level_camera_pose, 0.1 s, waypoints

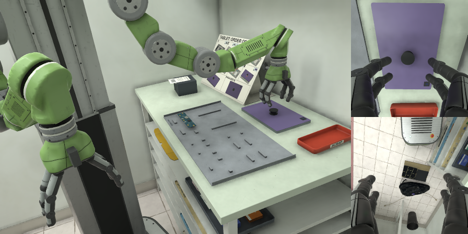R -239 363 408, 0 100 0, 78 0 63, 126, tips 18 -74 147, 18 74 147, -18 74 147, -18 -74 147. L 362 463 979, 0 100 0, 95 0 32, 69, tips 18 43 146, 18 -42 146, -18 -43 146, -18 43 146. Base. Camera 540, -6 45 89, 99 12 0
R440591352500600500578500563126t500500500i500500500m500500500r500500500 L591616495500600500595500532069t500500500i500500500m500500500r500500500 B500500500

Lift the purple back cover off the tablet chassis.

L590617495500600500595500531066t500497500i500503500m500503500r500497500
